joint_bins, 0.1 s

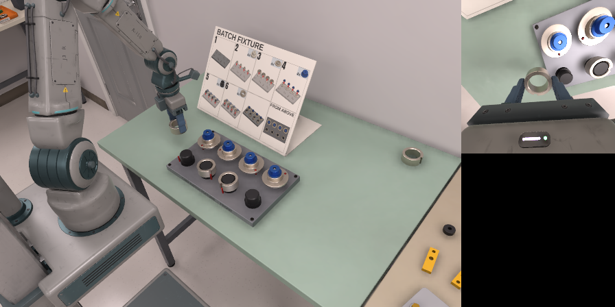R joints -32 26 -19 129 18 28 13, 429 108 114, 0 1 -100, -23 -97 -1, 55. Torso joints 611. Base. Camera -78 -729 850, 47 56 -68, 68 -72 -12

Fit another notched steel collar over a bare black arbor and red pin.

133 125 124 137 134 123 135 105 128 128 128 128
